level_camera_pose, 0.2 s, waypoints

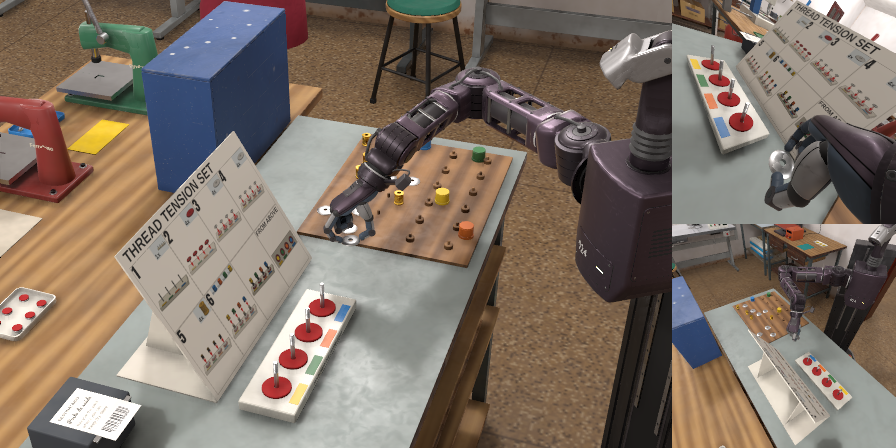R 10 1033 1448, 4 98 -20, -98 0 -20, 20, tips 14 17 91, 14 60 92, 5 38 52, -9 36 47, -18 35 43. Base. Camera 1127, -1 57 82, 100 2 0
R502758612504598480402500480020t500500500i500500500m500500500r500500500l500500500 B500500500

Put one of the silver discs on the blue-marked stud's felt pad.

R497757600501598479400500493003t501514495i503486494r500499499
